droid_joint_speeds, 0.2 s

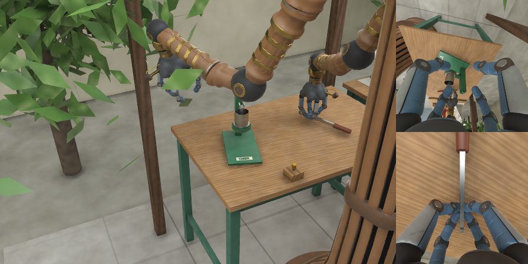R joints -37 23 76 62 -24 -69 -90, 593 -322 820, 0 0 -100, 48 88 0, 11, tips 0 -17 178, 15 2 177, 2 14 178, -15 -2 177. L joints 21 22 -3 87 21 -112 -142, 670 338 1118, 2 -33 -95, 67 71 -23, 80, tips 0 50 179, 50 -1 179, 0 -50 179, -50 0 179. Torso joints 714. Base. Camera -641 1019 1854, 74 -41 -54, -51 -86 -4

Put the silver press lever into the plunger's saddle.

[-0.08, -0.02, 0.01, 0.13, 0.04, -0.11, 0.01, 1.00, 0.000, 0.000, 0.000, 0.000, 0.000, 0.000, -0.005, 0.001, -0.004, 0.000, 0.000, 0.000, 0.00, 0.00, 0.00, 0.00, 0.00, 0.00, 0.00, 0.59, 0.000, 0.000, 0.000, 0.000, 0.000, 0.000, 0.000, 0.000, 0.000, 0.000, 0.000, 0.000, 0.000, 0.000, 0.000, 0.00]
